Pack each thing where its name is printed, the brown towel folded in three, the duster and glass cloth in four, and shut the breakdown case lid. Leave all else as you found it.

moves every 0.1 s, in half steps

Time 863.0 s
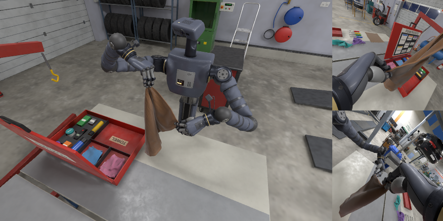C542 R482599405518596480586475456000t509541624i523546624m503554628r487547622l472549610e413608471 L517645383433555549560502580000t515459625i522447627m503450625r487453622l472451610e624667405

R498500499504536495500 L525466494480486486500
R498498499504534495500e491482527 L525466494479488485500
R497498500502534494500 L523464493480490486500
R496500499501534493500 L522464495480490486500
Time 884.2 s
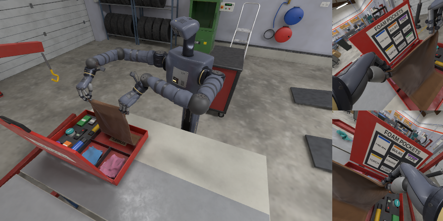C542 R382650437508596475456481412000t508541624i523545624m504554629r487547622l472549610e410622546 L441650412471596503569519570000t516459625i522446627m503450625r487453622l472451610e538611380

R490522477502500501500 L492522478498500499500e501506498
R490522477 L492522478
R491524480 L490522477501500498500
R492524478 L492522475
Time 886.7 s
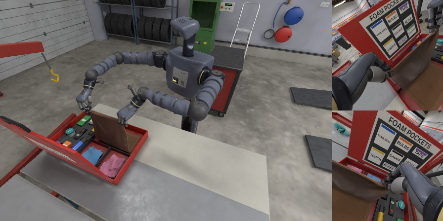C542 R380666430508597477456483412000t508541624i523545624m504554629r487547622l472549610e408627539 L438666406473596503569517570000t516459625i522446627m503450625r487453622l472451610e537619379

R511516524 L511514524499500502500
R510516526499500502500 L513516526
R510516526 L513516526499500502500
R511516524497500500500 L511516524499500502500
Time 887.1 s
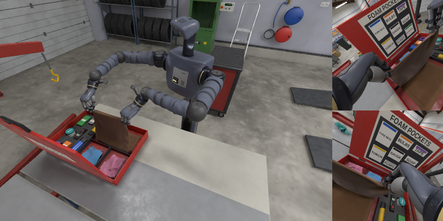C542 R382670436507597476456481412000t508541624i523545624m504554629r487547622l472549610e410628545 L440670412472596502569519570000t516459625i522446627m503450625r487453622l472451610e536621380

R511514524 L511516524
R510516526 L511516524499500502500
R510516526499500502500 L511516524
R510518523 L511518524499502502500
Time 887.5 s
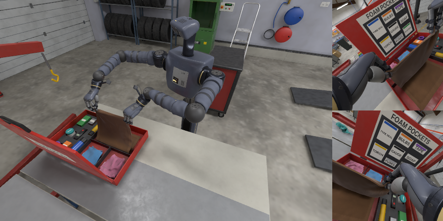C542 R384673441507596474456479412000t508541624i523545624m504554629r487547622l472549610e411629552 L442673417471596501569520570000t516459625i522446627m503450625r487453622l472451610e535624380

R510520523 L511520522e489504507
R509522520500500500500e506498521 L509520520497500500500e491506505
R508522519 L508520519e491510505
R506520518499500502500 L509524518
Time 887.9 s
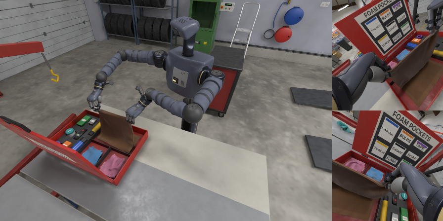C542 R386678446506596474456479413000t508541624i523545624m504554629r487547622l472549610e413629556 L444678421471596500569521569000t516459625i522446627m503450625r487453622l472451610e533626382

R508524519 L511524519
R508524519 L509524520
R508524519497500500500 L508522519499500502500
R508524519 L509524518
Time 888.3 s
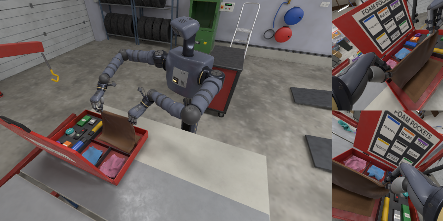C542 R388684450506596472457477413000t508541624i523545624m504554629r487547622l472549610e414630560 L446683425470595499569522569000t516459625i522446627m503450625r487453622l472451610e531629383

R508522519 L511524519
R508522519 L509522518
R508524519 L509522518499500502500
R508524519499500502500 L509524518e492514507
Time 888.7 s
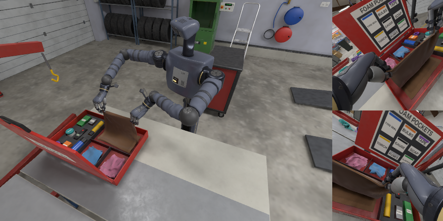C542 R389689454506596472457477413000t508541624i523545624m504554629r487547622l472549610e416630563 L448689429469595499569523569000t516459625i522446627m503450625r487453622l472451610e529634384

R508522519 L509524520e492514507
R508524519 L509524520e490514510
R508524519 L509524518
R507522516 L507522513
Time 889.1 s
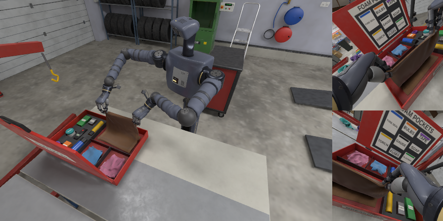C542 R391694458505596471457476413000t508541624i523545624m504554629r487547622l472549610e418630566 L449694433469595498569523569000t516459625i522446627m503450625r487453622l472451610e527637386

R507522513 L507522513
R504522508502500501500 L505522509498500499500
R502522504 L503522505t502474489
R502522504503502503500 L502522504500500497500
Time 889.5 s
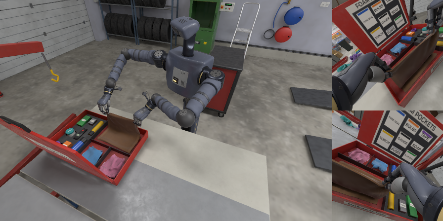C542 R392699460505596472457477413000t508541624i523545624m504554629r487547622l472549610e418631567 L450699435470595498569523569000t516459625i522446627m503450625r487453622l472451610e526640388

R502520504504502501500 L502520504501500496500
R502520504 L502520504e493502505
R502520504504500501500 L502520504500498497500e492504507
R502516501 L502514501
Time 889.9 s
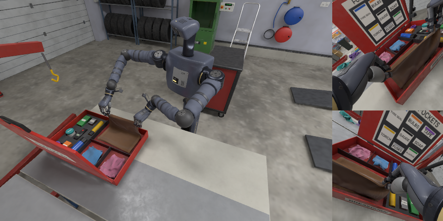C542 R392703460504597475456479412000t508541624i523545624m504554629r487547622l472549610e418632566 L450703436473596498569521570000t516459625i522446627m503450625r487453622l472451610e525642389

R500510500 L502510501500500497500
hold
hold
hold
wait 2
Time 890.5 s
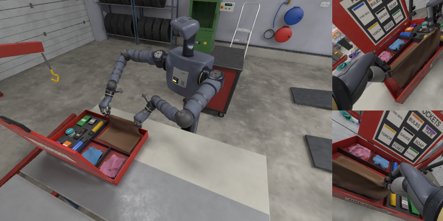C542 R392704460504597475456479412000t508541624i523545624m504554629r487547622l472549610e417633566 L451704436474596498569521569000t516459625i522446627m503450625r487453622l472451610e525643390

R498502499 L500502497
R498504496502500501500 L498504493
R496508489504500501500 L496508489500500497500
R494512485504502501500 L494510485501500496500
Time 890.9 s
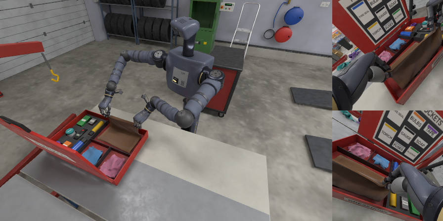C542 R392705459504597476456480412000t508541624i523545624m504554629r487547622l472549610e417633564 L450705435474597497569520569000t516459625i522446627m503450625r487453622l472451610e525643390

R492514481504502501500 L492514481501500493500
R489516478506500502500 L489518478501498493500
R489518476506500502500 L489518478499498494500
R490518477506500502500 L489516478498500493500
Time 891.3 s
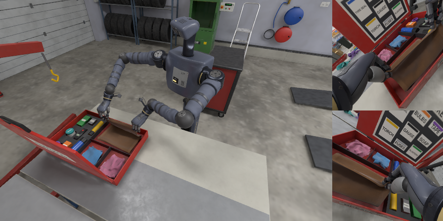C542 R389710454503598481456484412000t508541624i523545624m504554629r487547622l472549610e415636558 L448709430480598497570516570000t516459625i522446627m503450625r487453622l472451610e525644390

R489518478506500502500 L489516478499500492500
R489516478506502502500 L489516478501500493500e496494502
R490516477506502502500 L490518477501498493500
R490518477506500502500 L490518477499498494500
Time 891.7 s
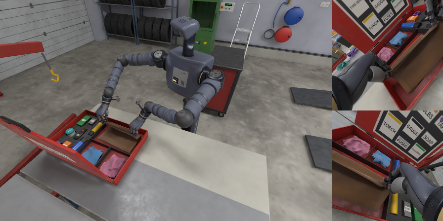C542 R387713449501599485456487411000t508541624i523545624m504554629r487547622l472549610e413639552 L445713425486599497570512571000t516459625i522446627m503450625r487453622l472451610e525643390

R490518477506500502500 L491520480499500494500
R490518477506502502500 L490518477498500493500
R489518478507502501500 L490516477499498492500
R491518480507500501500 L491518480501500493500
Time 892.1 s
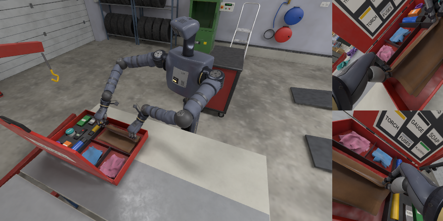C542 R385718445501599490455491411000t508541624i523545624m504554629r487547622l472549610e411642545 L443717420491600497570509571000t516459625i522446627m503450625r487453622l472451610e524644391

R492516481506500502500e494502467 L491518482501500493500
R491518482506500502500 L493518484501500493500
R491516482506500502500 L493518484499500494500
R493518484506500502500 L494518482499500494500
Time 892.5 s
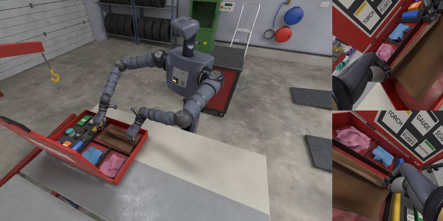C542 R383722441500600495455495411000t508541624i523545624m504554629r487547622l472549610e410643538 L441722417496600497570505571000t516459625i522446627m503450625r487453622l472451610e523645392

R494518482506500502500 L493520484501500493500e492498507
R493518484507500503500 L493520484499500492500
R493518484507500503500 L493518484499500492500
R493518484506500502500 L493518484501500493500
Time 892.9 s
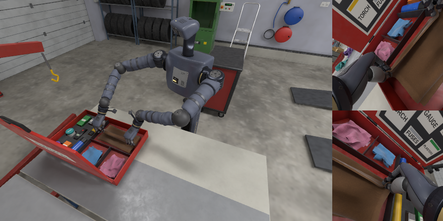C542 R382726437498600500456499410000t508541624i523545624m504554629r487547622l472549610e410645531 L440726413502600497571501571000t516459625i522446627m503450625r487453622l472451610e521646394

R491518482506502502500 L494518482499500494500
R491518482506502502500 L493518484499500494500
R494520482506500502500 L493518484501500493500
R493520484507500503500 L493518484499500492500
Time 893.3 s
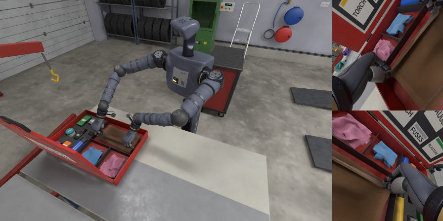C542 R380730434497600503455502411000t508541624i523545624m504554629r487547622l472549610e411647524 L438729410506600497571498571000t516459625i522446627m503450625r487453622l472451610e519648396

R493516487507500503500 L494518485499500494500
R494512488 L494514488499500494500
R495508491502500501500 L498510490
R497506495502500501500 L499506494
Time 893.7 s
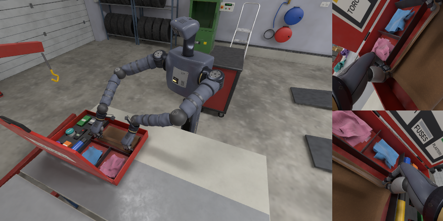C542 R379733431496600507455505411000t508541624i523545624m504554629r487547622l472549610e412649519 L437733407511599497570495571000t516459625i522446627m503450625r487453622l472451610e518649398

L500502497
hold
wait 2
R498498499503500500500 L503498497501500498500
R498496496 L499496494503500497500
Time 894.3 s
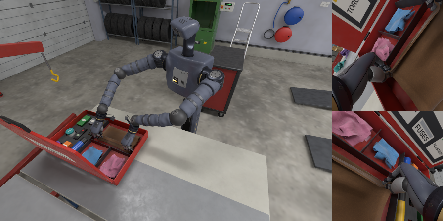C542 R379733431496600508455505411000t508541624i523545624m504554629r487547622l472549610e412649518 L437733407511599497570495571000t516459625i522446627m503450625r487453622l472451610e518649399

R496494492504500498500 L498494490504500495500
R495492491505500497500 L498494490504500495500
R495490491507500498500 L496492489504500495500
R495492491507500498500 L496492489504500495500
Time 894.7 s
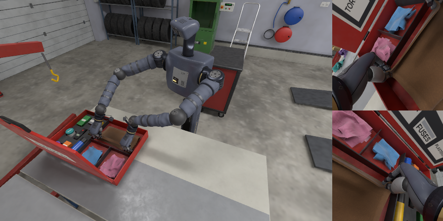C542 R378732429498599512455510411000t508541624i523545624m504554629r487547622l472549610e412648514 L436732405514599500570490571000t516459625i522446627m503450625r487453622l472451610e517649399

R496492489507500495500 L498492490505500494500e502506501
R496492489507500495500 L498492490505500494500e503510503
R496492492506500499500 L500496490e502510501
R497494495503500500500 L501496493503500497500e502508501
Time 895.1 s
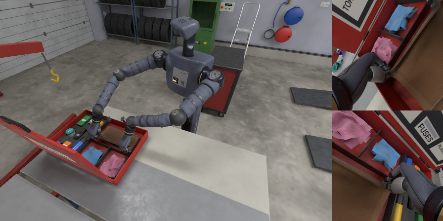C542 R378730427501599516456515412000t508541624i523545624m504554629r487547622l472549610e413648510 L435730403518598503569485570000t516459625i522446627m503450625r487453622l472451610e517650399

Le503506500
hold
hold
L501500498
hold
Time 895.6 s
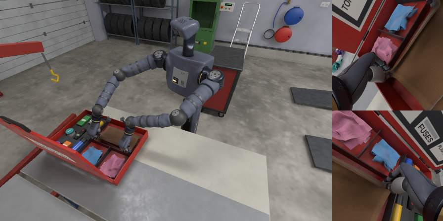C542 R377730427501599517456516412000t508541624i523545624m504554629r487547622l472549610e413648509 L435730403519598504569484570000t516459625i522446627m503450625r487453622l472451610e518651399

R500496503 L503496503499500502500
R501492508499500502500 L505490507497500503500
R505484517494500501500 L507484513496500505500
R508476522492500501500 L511478519497498507500
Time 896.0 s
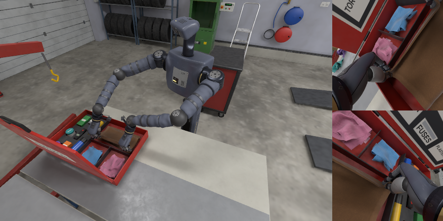C542 R378728428501599515456514411000t508541624i523545624m504554629r487547622l472549610e412647513 L436728404517599503570486570000t516459625i522446627m503450625r487453622l472451610e519650398

R507472526492500501500 L512474523497498507500
R510472526492500501500 L512472523497500507500
R510474526490500500500 L512472523497500507500
R510474526490500500500e492480545 L512474523497500510500
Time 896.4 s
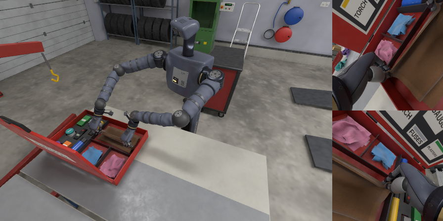C542 R380723433500600510456508411000t508541624i523545624m504554629r487547622l472549610e410644523 L438723409511599500570492571000t516459625i522446627m503450625r487453622l472451610e521648395

R510474526492500501500 L511474524497500510500
R510472526492500501500 L512474523497500507500
R510474526491500498500 L513476526497500507500
R510480526491500498500 L513482526497500507500
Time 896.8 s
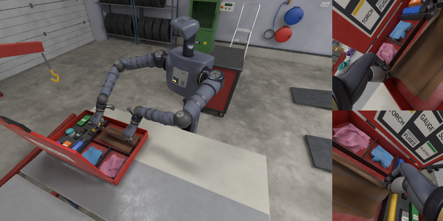C542 R382717438500600502456502410000t508541624i523545624m504554629r487547622l472549610e409640533 L440717415503600498570500571000t516459625i522446627m503450625r487453622l472451610e523647393

R509486528492500501500 L512488523498500506500e501492496
R509490528493500499500 L512492523499500507500
R510492526493500499500 L511492524499500507500
R510492526494500501500 L513494526499500507500
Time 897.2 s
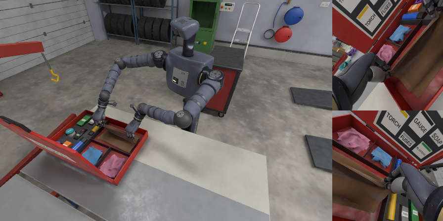C542 R384715444500600496456497410000t508541624i523545624m504554629r487547622l472549610e410639541 L442715420498600496570504571000t516459625i522446627m503450625r487453622l472451610e524646392

R511494527493500499500 L513494526499500507500
R511494527493500499500 L514496524498500506500
R510494526494500501500 L511496522498500506500
R509494520494500501500 L509498520499502504500
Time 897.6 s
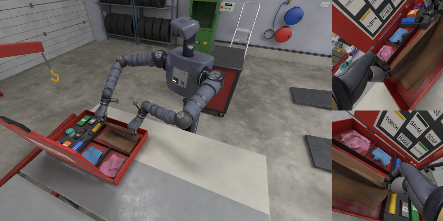C542 R386714449500600492456493411000t508541624i523545624m504554629r487547622l472549610e411638548 L444714425493600495570508571000t516459625i522446627m503450625r487453622l472451610e524648392

R506502512 L505504509
R500508503 L500510497498500499500
R499514492502500501500 L496516489498498496500
R497520485504500501500 L493520484499500494500e495496503
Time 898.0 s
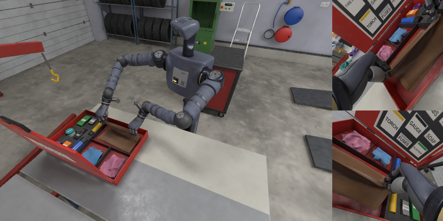C542 R387715450499600491456491411000t508541624i523545624m504554629r487547622l472549610e412639549 L445716425493600494570509571000t516459625i522446627m503450625r487453622l472451610e523649393

R493520484504500501500 L492520481499500494500
R494520482506500502500 L494518482499500494500
R493520484 L494520485499500494500
R493518484505500504500 L493520484499500494500
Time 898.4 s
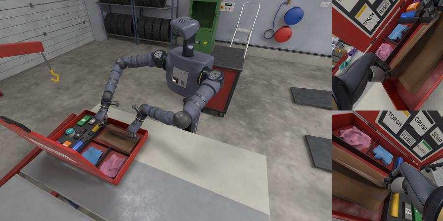C542 R385720446498600494456494411000t508541624i523545624m504554629r487547622l472549610e411641543 L443720422497600494570507571000t516459625i522446627m503450625r487453622l472451610e523649394

R494518485506500502500 L493518484501500493500
R493516484507502501500 L494516482502500494500
R494516482506500499500 L494516482502500494500
R495514483504500501500 L494516482502500494500
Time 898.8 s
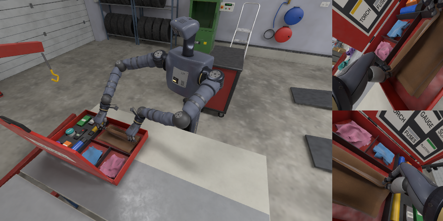C542 R384723443498600499456498410000t508541624i523545624m504554629r487547622l472549610e410644537 L442724418502600495570503571000t516459625i522446627m503450625r487453622l472451610e522650395

R494514485506500502500 L494514482502500494500
R493514487507500501500 L494514482502500494500
R491514485506500499500 L493514484502500494500
R493516484506500499500 L493514484502500494500
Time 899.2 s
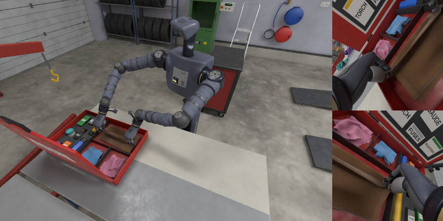C542 R382727440498600503456502410000t508541624i523545624m504554629r487547622l472549610e410645531 L440727415506600496570498571000t516459625i522446627m503450625r487453622l472451610e521651396

R493516484507500501500 L494514482502500494500
R494516485507500501500e501500467 L494516482502500494500
R494514485507500501500 L494516482502500494500
R493512484507500501500 L495514483502500494500
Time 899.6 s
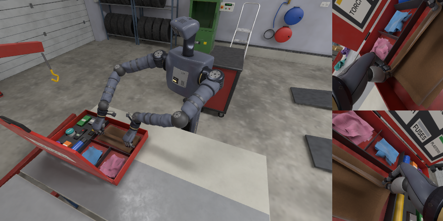C542 R381730436498600508456507411000t508541624i523545624m504554629r487547622l472549610e411646524 L439730411511599498570494571000t516459625i522446627m503450625r487453622l472451610e520652398

R493514487 L494514485501500496500
R493514487504500501500 L494514485503500497500
R495512491504500501500 L494510488503500497500
R498506493 L498506490
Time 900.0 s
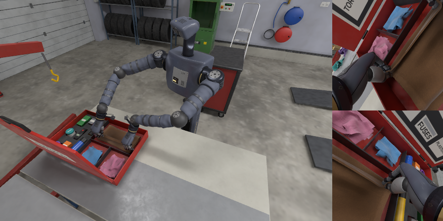C542 R380733434498599512456510411000t508541624i523545624m504554629r487547622l472549610e412648518 L438733409514599500570491571000t516459625i522446627m503450625r487453622l472451610e519653399

L501502496500500497500
hold
R499500502 L501498498500500500500
hold
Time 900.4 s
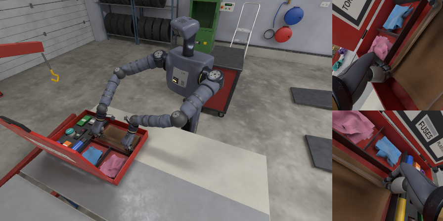C542 R380734433498599512456510411000t508541624i523545624m504554629r487547622l472549610e412648517 L437734408515599500570490571000t516459625i522446627m503450625r487453622l472451610e519654400

L500500497t502475489
R498498499t508518493i497495497m501490494r500502500l500502500 Lt501481492i498513495m501503498r500498500l500497500
R497498497t507508498i498502500m501495496r500504500l499505500 L498500496t500492497i499506498m501499500r500495500l499495500
R495498496t507495500i499513502m500506498r500511500l501508499 L497498495t499505499i499494499m501492500r500491500l500489500
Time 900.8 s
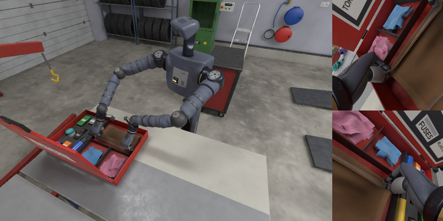C542 R380734433498599513456510411000t508540624i521545624m504555628r487549622l472551609e412648517 L437734408515599500570490571000t516459625i522445627m503449625r487451622l472449610e519654400

R495496493t508500500i500510502m500498497r500505500l500505500 L495496493t499502499i499500498m501496500r500493500l500494500
R495494491t510491500i500518500m500506497r500508499l500508500 L493496492t499510499i499491498m501489500r501492499l500490500
R498494490t506496500i500510499m500501499r500503500l500505500 L492494494t500505500i499496499m500495501r500495500l501496500
R498492490t502490500i500511499m500509500r500509500l500509500 L492490494t500508501i500492500m500492501r500491500l501491500e499502502
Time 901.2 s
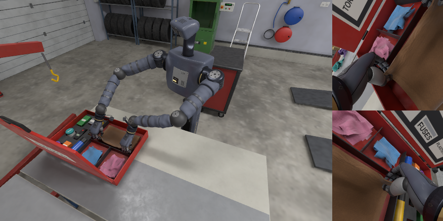C542 R378733431498599512456510411009t516535624i521560625m504558625r487557621l472559609e412648515 L436733406515599500570490571010t515465624i521440625m504441625r488443621l472439610e518653400

R496488489t498496500i500503500m500504500 L491486492t500505500i500497500m500496500e502506501
R494486488t498493500i500504501m500508500r500509500l500509500 L492486491t500507500i500494500m500494499r500492500l500493500e502506501
R496486489t498496500 L492486491t500503500i500498500m500497500r500497500l500497500e502504501
R498484490t499495500i500503500m500505500r500505500l500505500 L493486492t500504500i500496500m500495500r500495500l500496500
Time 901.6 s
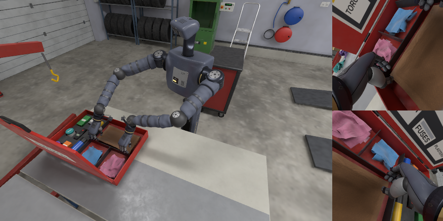C542 R377730429498599512456510411025t516527624i521567625m504567625r487567622l472570609e412647514 L434730404515599500570490571024t515473624i521433625m504433625r487433621l473431610e518654401

R496482492i500502500r500503500l500503500 L497482495t500503500i500497500
R498478496i500502500 L497478497
R500476497m500501500 L498476499t500502500l500498500
R498474499t500499500 L498474499
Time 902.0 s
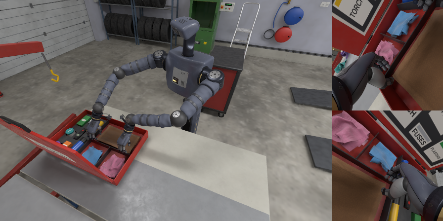C542 R377726427498599512456510411030t515524624i521570625m504570625r487570622l472572609e412645514 L433726404515599500570490571030t515476624i521430625m504430625r487430621l473428610e518653399

R500476500 L498474499
R500480500 L501482498
R500486500 L501488498
hold
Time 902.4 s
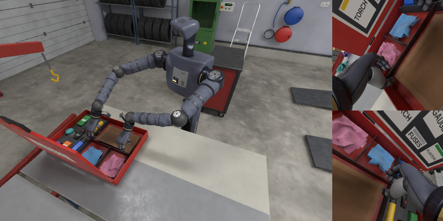C542 R377721427498599512456510411031t515524624i521570625m504570625r487570622l472572609e411644515 L433721403515599500570490571031t515476624i521430625m504430625r487430621l473427610e519651398

hold
hold
L503494503i500499500m500499500r500499500
L507486503499500502500t500502500i500498500m500498500r500498500l500499500
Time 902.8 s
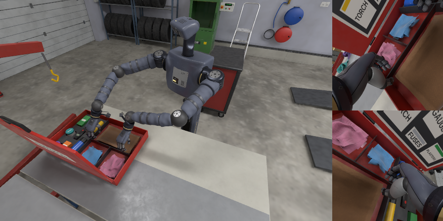C542 R377721427498599512456510411031t515524624i521570625m504570625r487570622l472572609e411643515 L433720404515599500570490571032t515476624i521430625m504430625r487429622l473427610e519650398

L513476506498500506500
L521466509497500507500t500502500i500498500m500498500r500498500l500498500
R501498498 L527456511495500509500
L530450514496500512500t501503500i500497500m500498500r500498500l500497499e525476469
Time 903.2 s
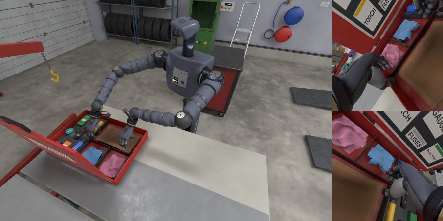C542 R377721427498599513456510411031t515524624i521570625m504570625r487570622l472572609e411644515 L437714405509600497570496571036t514478624i521428625m504428625r487427622l473425610e523648393

L536452513497500510500m500498500
L543456514495500509500t500503500i500497500m500497500r500497500l500497500
L553462514495500509500t500502500
L561468513497500507500t500503500i500497500m500497500r500497500l500497500
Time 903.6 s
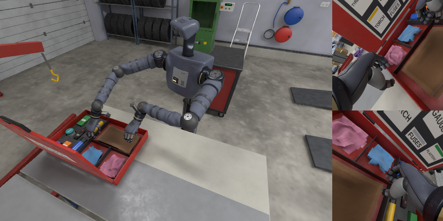C542 R377721427498599512456510411031t515524624i521570625m504570625r487570622l472572609e411643514 L448703408500600493570505571042t515482624i521424625m504424625r487424622l472422609e531644386

L571476514498500506500
L578480514499502504500t500504500i500497500m500497500r500497500l500497500e548490472
L581484514497502503500e550490473
L581484514496500505500t500504500i500497500m500497500r500496500l500497500e550492476
